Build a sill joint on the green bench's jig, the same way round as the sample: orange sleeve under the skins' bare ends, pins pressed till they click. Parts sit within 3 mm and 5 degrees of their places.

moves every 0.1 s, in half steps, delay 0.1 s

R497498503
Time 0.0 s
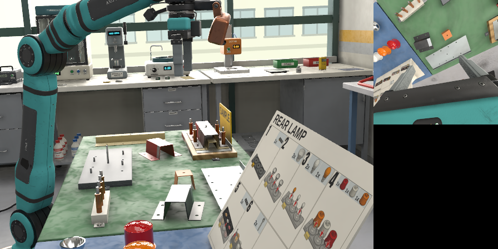C512 R498526532500600501518499598110

R500500503500502500500
R504504504500504500493
R511514506500510500500
R518526508500516500491
R526538511500524500500
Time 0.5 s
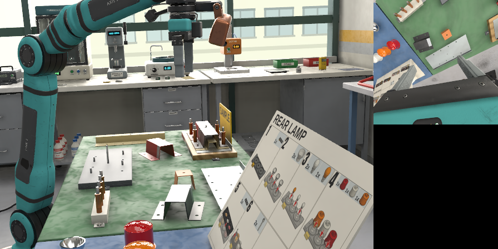C512 R499528532500600501522499598095

R535548514500530500491
R540556517499534499500
R546560517499538499492
R549560517499538499500
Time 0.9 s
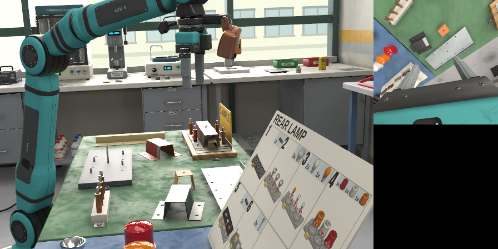C512 R506537534500600501539500592077

R549560515500540500491
R549558515500538500500
R547558516500538500491
R547560516499538499500
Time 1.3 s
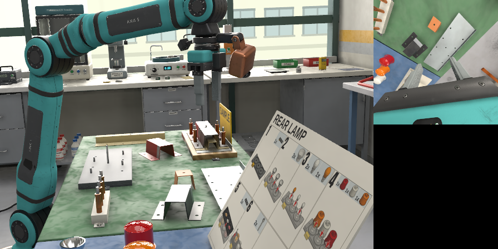C512 R515548537500600501560500580060

R546562515499540499491
R545564516499540499500
R545566516501538499491
R545566516501538499500
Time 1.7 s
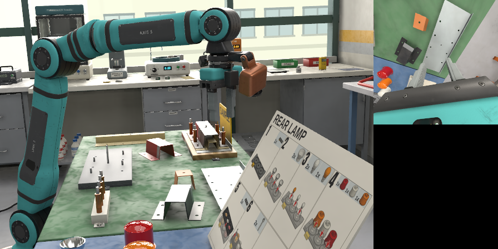C512 R523560539500600500578500563042

R542564516500538500494
R542562516499538499500
R543560514499538499500
R545562513499538499500
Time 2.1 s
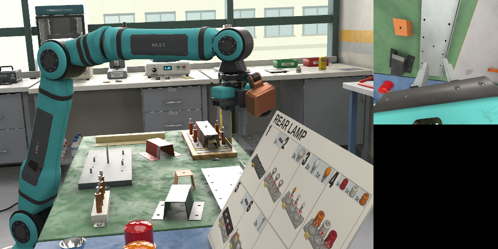C512 R531572542500600500590500543035

R546560515500538500500
R542556513500534500500
R536546510500530500500
R525532507499522499500
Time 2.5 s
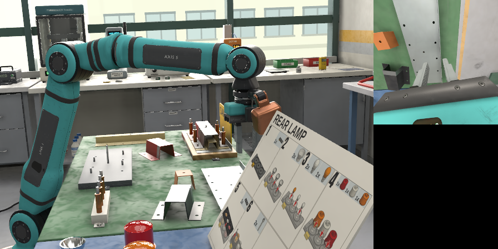C512 R540583544500600500598500521035

R517520506499516499500
R508512506
hold
hold
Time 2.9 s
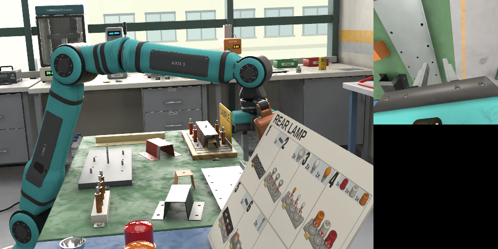C512 R543587544501600499599499512035

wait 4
R497494503
hold
hold
hold
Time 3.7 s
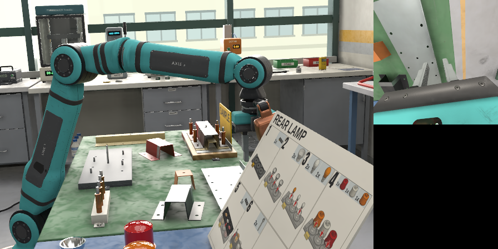C512 R542587545501600499599499512035

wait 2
R497502503500500500496
R496508501
R494514503500502500496
R494522503
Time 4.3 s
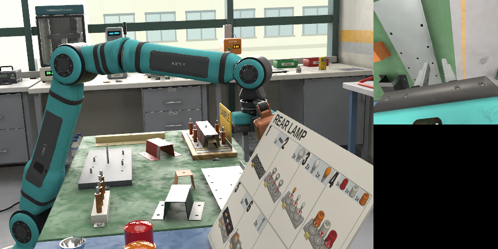C512 R542588545501600500599500512027

R494528503501500499495
R494534503
R496536501501500501496
R496536501
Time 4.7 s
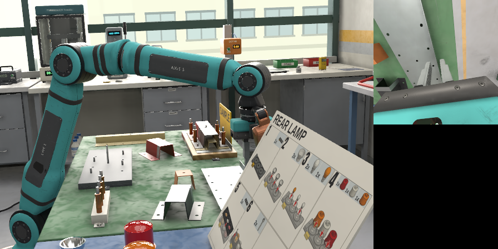C512 R541594545501600500599499512018

R496534501500502500500
R494530503
R496522501
R497516503
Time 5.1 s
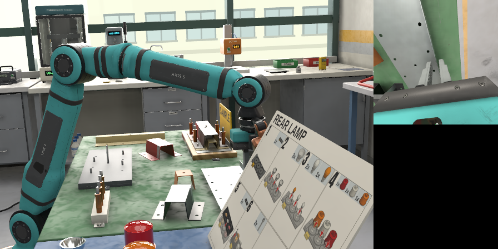C512 R541600545501600501599499511018

R499510501
hold
R499498501
hold
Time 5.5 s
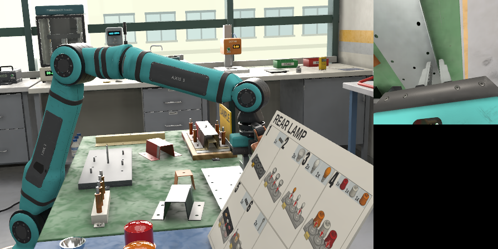C512 R541602545501600501599499511018

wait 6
R501498501
R503500500500498500500
R504500502
R504500502
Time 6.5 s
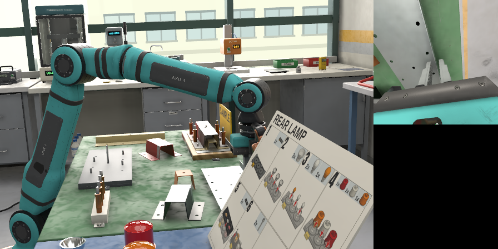C512 R541602545500600501599499512018

hold
hold
R499498501500500500482
hold
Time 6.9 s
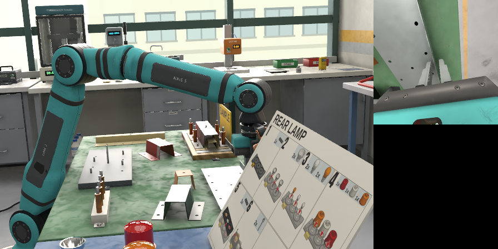C512 R542602545500600501599499512017

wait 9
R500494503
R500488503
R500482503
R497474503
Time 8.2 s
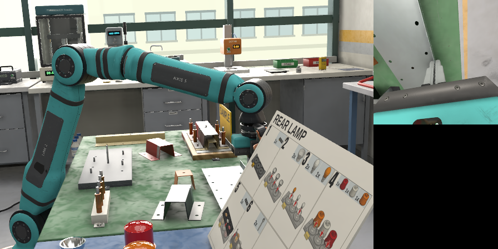C512 R542602545501600501599499512002

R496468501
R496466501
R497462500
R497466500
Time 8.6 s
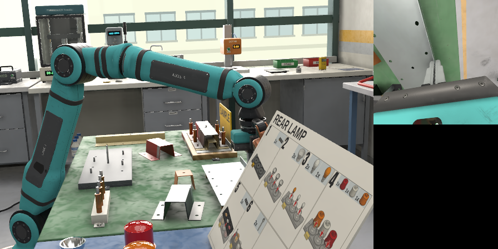C512 R542598545501600501599499512004

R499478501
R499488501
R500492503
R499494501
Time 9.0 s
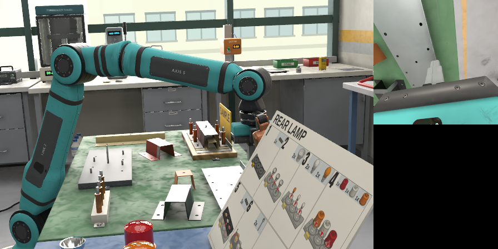C512 R542594544500600501599500512000

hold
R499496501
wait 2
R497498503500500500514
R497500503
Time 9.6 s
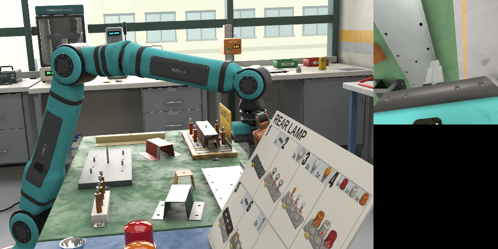C512 R542594544500600501599500512000

R498502504497500500500
R498506504
R498508504
R497510503
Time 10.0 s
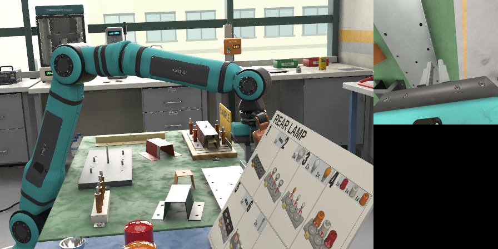C512 R542595545500600500599500512014

R497510503
R497512503
R499512501
R499512501
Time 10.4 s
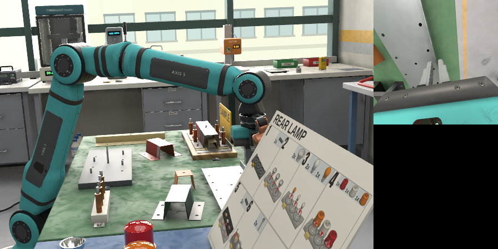C512 R541598545500600500599500512014

R499512501
R497512503
R497510503
R499510501
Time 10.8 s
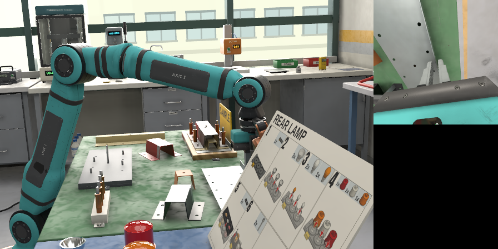C512 R541600545500600500599500512014

R500510500
R500510500
R500508500
R500504503
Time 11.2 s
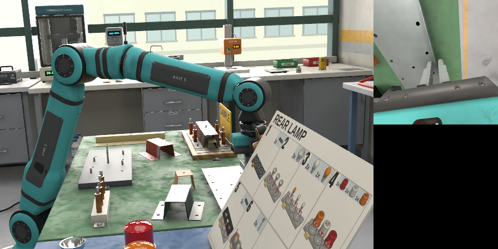C512 R542602545500600500599500512014

R500504503
hold
hold
R499500501500500500486
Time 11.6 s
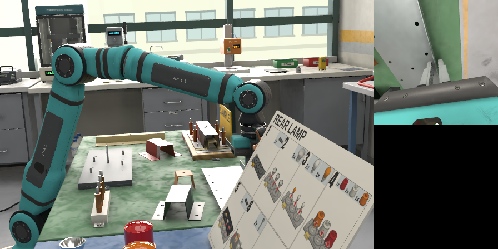C512 R542603545500600500599500512014

hold
R500498503
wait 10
R500496503
hold
hold
R497494503
hold
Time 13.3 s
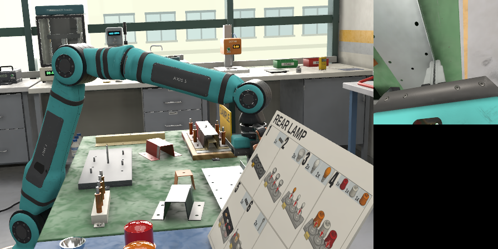C512 R542603545500600500599500512002

R497492503
hold
R499492501
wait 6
R499492501
hold
R499490501
R499488501
R497486503
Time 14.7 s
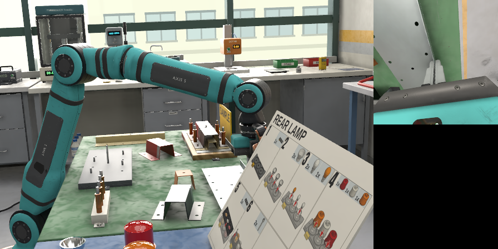C512 R542603545501600500599499512002

R497484503
R497484503
R496484501
R496482501
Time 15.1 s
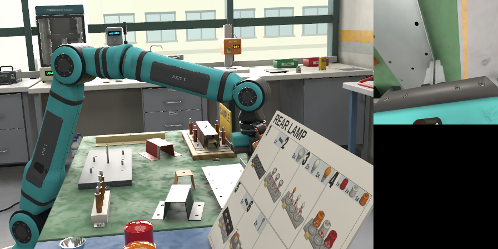C512 R542601545501600500599499512002

R496480501500500503500
R499482501
hold
R500490503
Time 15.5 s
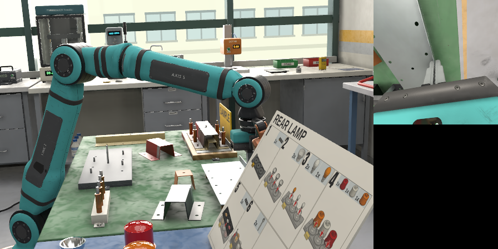C512 R542599545501600500599499512002

R499488501
hold
hold
R499492501500500503500
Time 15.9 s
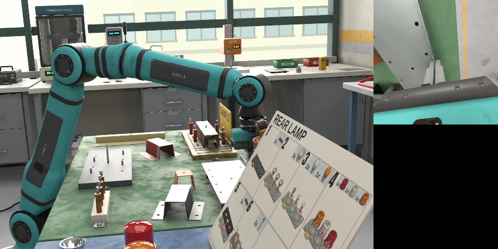C512 R542598545501600500599499512002

hold
hold
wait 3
R497490503
R499488501
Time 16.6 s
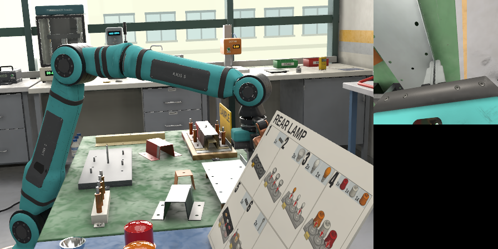C512 R542598545501600500599499512002

R499486501
R499486501
R497484503
R497484503
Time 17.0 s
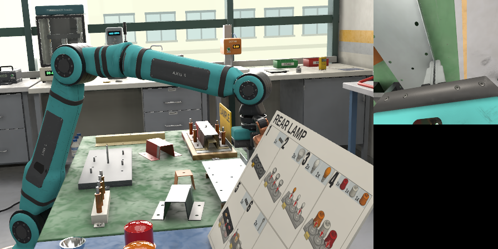C512 R542597545501600500599499512002

R497482503
R499482501
R497480503
R494480503
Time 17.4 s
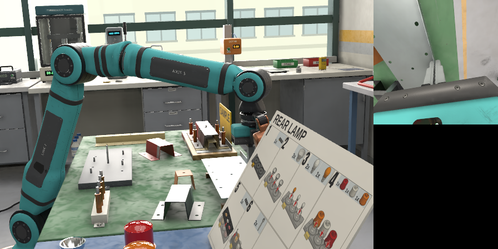C512 R542595545500600500599499512002

R493480504
R490480507
R488480508
R484480509
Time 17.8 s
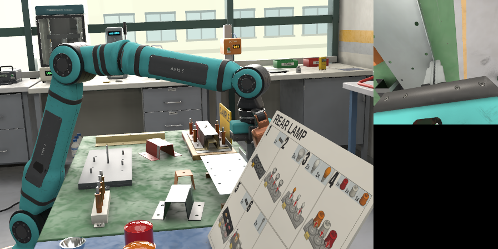C512 R541592545501600500599499512002

R481478512
R478478515
R474478519
R471478522
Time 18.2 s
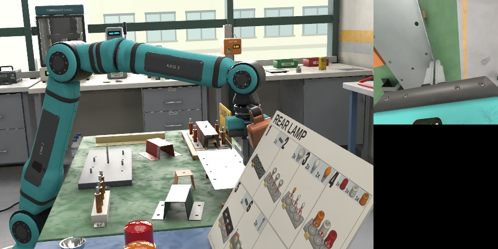C512 R537590548501600500599499512002

R468480521498500504500
R467480523
R462480524
R459480527
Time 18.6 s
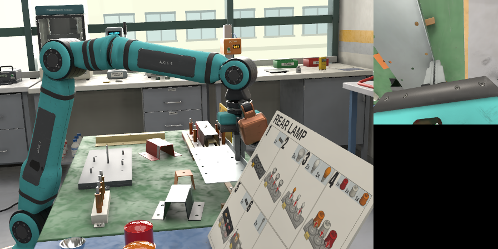C512 R532588551500600500599500512002

R458482528
R456482529
R455482531
R451484532
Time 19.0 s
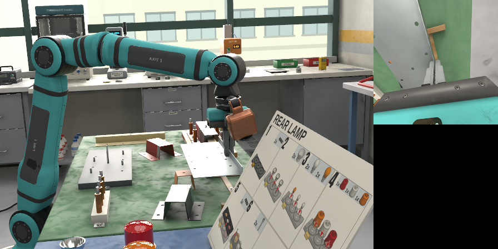C512 R524586556500600500599500512002

R448488535
R446492536
R446494536
R446494536
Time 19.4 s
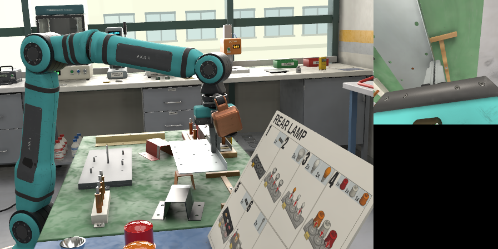C512 R515585562500600500599500512002

R445494537
R443494539
R442490537
R443492536
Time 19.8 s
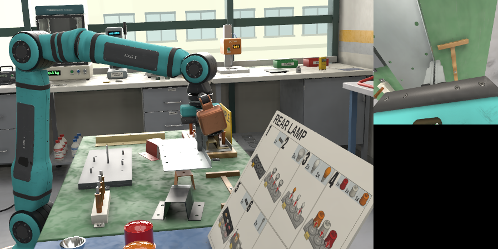C512 R506585569500600499599500512002

R443492536
R442492540
R439492543
R439492543
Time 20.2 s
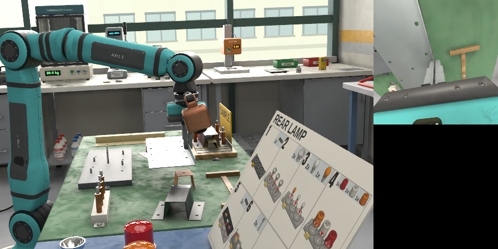C512 R496585575500600499599500512002

R440494539
R441494536
R439492534
R441492533
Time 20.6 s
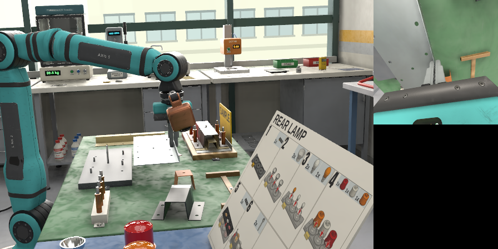C512 R485585582500600500599500512002

R442492535
R443494536
R442494537
R443494536498500504500
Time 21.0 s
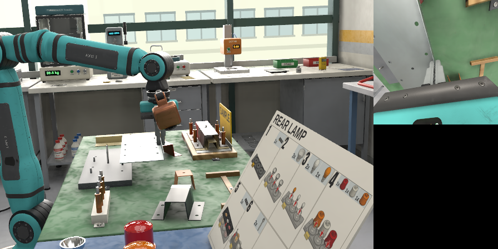C512 R475585588500600499599500512002

R446494533
R451494532
R454494529
R454492529
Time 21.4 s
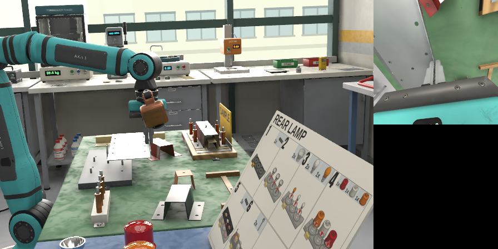C512 R466585594499600499599501511002

R455494528
R458492528
R459492527
R461490525
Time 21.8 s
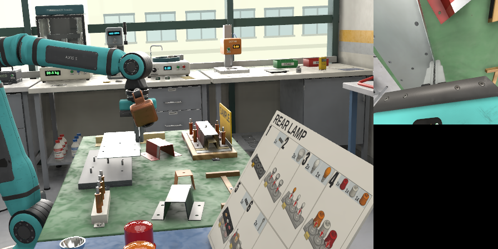C512 R459584599499600499599501511002

R464490523
R467492523
R469496520
R472496517
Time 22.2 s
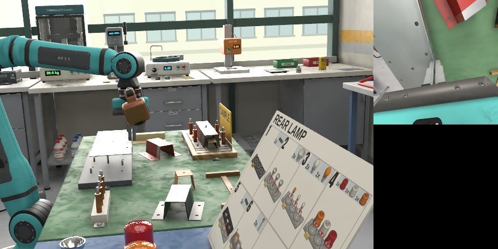C512 R453584603499600499599501511002

R475494515
R481494512
R486494508
R488494505
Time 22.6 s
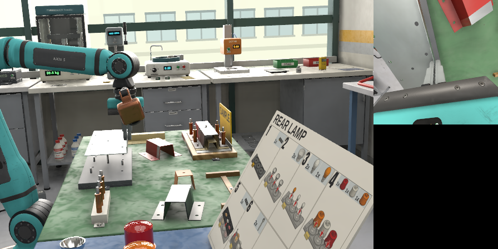C512 R450584605499600499599501511002

R491494505
hold
R496494501
hold
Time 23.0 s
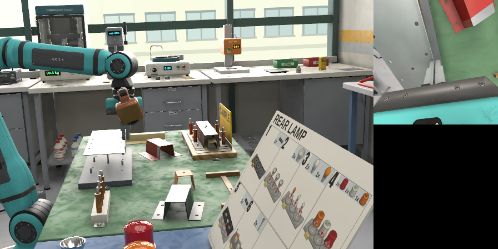C512 R449584605499600499599501512002

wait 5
R497496500
hold
hold
hold
R496496498
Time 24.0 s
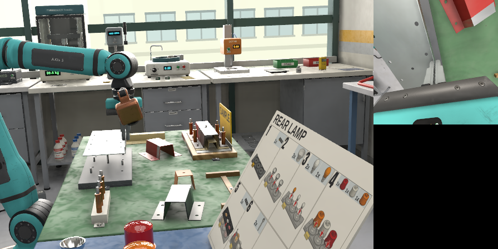C512 R449584605499600499599501512002

hold
R497498497
R497500497
R497502497
R499502499
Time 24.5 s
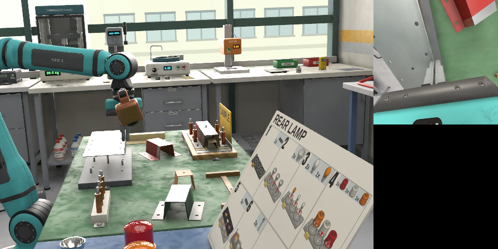C512 R449585605499600499599501512002

R497502500
hold
R497498500
hold
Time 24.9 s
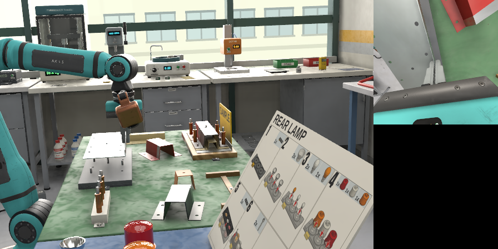C512 R449587604499600499599501512002

hold
hold
R497496503
R497498503
R499500501
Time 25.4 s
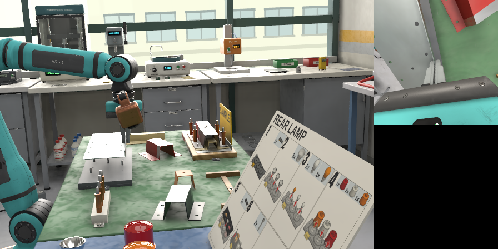C512 R449587605499600499599501512002

hold
R499500499
R497500500
R497500500
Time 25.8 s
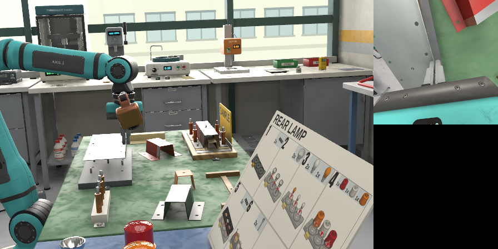C512 R449588604499600499599501512002

R497500500
R497500500
R497504500
R497506500
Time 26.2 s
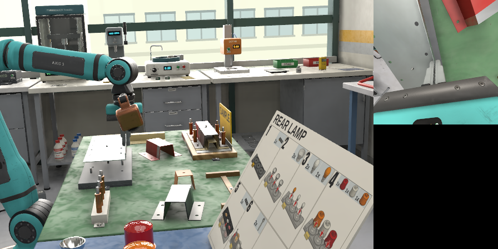C512 R449589604499600499599501512002

R499508501
R500506500
R500506500
R497506500
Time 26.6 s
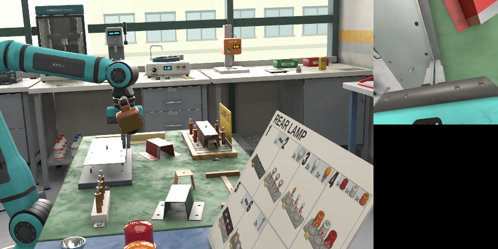C512 R449591604499600499599502511002

R497508500
R497508500
R497510500
R497508500
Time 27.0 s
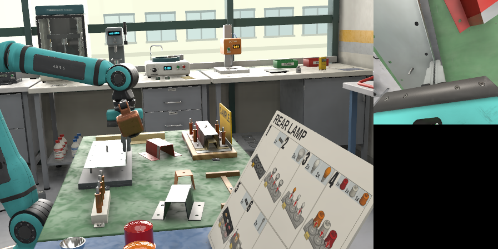C512 R449594604499600499599501512002

R497508500
R497506500
R499504501
R499504501
